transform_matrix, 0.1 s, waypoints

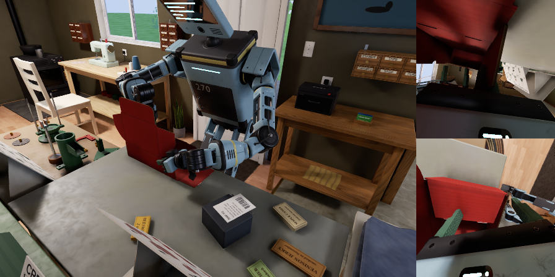R 445 -124 897, -10 -10 -99, -90 -42 13, 110. L 558 64 860, 0 -91 -42, 100 1 -2, 2. Base. Camera 1112 695 1424, -72 -50 -48, -58 81 2
right matrix: 0.432 -0.896 -0.099 0.445 -0.900 -0.423 -0.101 -0.124 0.049 0.133 -0.990 0.897; gripper: 0.110
left matrix: -0.021 1.000 -0.004 0.558 0.423 0.005 -0.906 0.064 -0.906 -0.020 -0.423 0.860; gripper: 0.002
base: 0.000 0.000 0.000

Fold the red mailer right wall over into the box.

right matrix: 0.592 -0.803 -0.064 0.450 -0.797 -0.573 -0.190 -0.131 0.116 0.164 -0.980 0.898
left matrix: -0.029 1.000 -0.007 0.558 0.420 0.006 -0.908 0.065 -0.907 -0.029 -0.420 0.858; gripper: 0.000
